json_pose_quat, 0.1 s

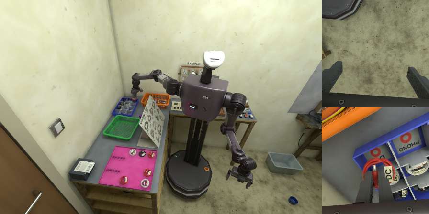R -169 -793 892, -1 -22 -98, 100 -7 0, 9. L 323 368 841, 0 0 -100, 0 100 0, 110. Base. Camera 991 143 1818, -72 -37 -59, -46 89 0
{"right": {"position": [-0.169, -0.793, 0.892], "rotation": [0.075, 0.727, 0.678, -0.080], "gripper": 0.009}, "left": {"position": [0.323, 0.368, 0.841], "rotation": [0.001, 0.000, -1.000, 0.000], "gripper": 0.110}, "base": [0.000, 0.000, 0.000]}

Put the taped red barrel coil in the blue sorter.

{"right": {"position": [-0.169, -0.793, 0.889], "gripper": 0.000}}
